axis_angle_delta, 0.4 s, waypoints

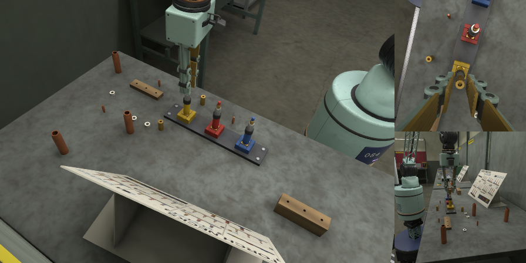R -78 -661 161, 0 0 -100, 80 -60 0, 27. Base. Camera 545 -819 699, -62 20 -76, 23 97 6

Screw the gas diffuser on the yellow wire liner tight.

position: 0.0 0.0 0.0; rotation: -0.02 -0.02 1.00 17.1; gripper: 0.1
base: 0.0 0.0 0.0
